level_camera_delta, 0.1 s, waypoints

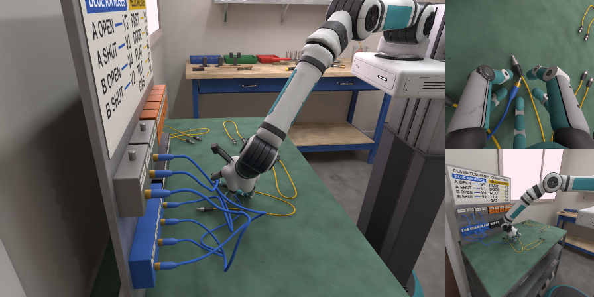R 31 488 735, -21 74 63, 97 21 8, 50, tips 0 -33 146, 31 -10 147, 19 27 147, -19 26 146, -32 -10 147. Base. Camera 520, 0 45 90, 100 -1 0

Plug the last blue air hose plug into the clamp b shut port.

R500500500500501500501t500500500i500500500m500500500r499501500l500500500 B500500500
